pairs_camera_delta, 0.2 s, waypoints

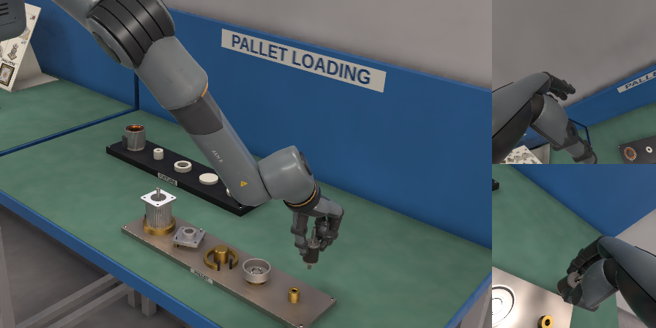R 124 152 1184, -4 89 45, 74 -27 61, 22, tips 17 26 123, 25 65 125, 6 65 125, -13 42 56. L -246 -602 1454, -5 89 45, -47 38 -80, 96, tips 17 13 122, 29 -106 123, 6 -107 125, -18 -107 121. Camera 769, 5 -89 -45

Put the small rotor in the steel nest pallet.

R: position x=-1 y=+3 z=-6 rotation rx=-0.1 ry=+0.1 rz=+0.0 grip=-15 thumb thumb_x=+2 thumb_y=+13 thumb_z=-3 index index_x=-1 index_y=-7 index_z=-2 middle middle_x=+0 middle_y=-7 middle_z=-3 ring ring_x=+0 ring_y=+1 ring_z=+0 | L: position x=-1 y=+0 z=+0
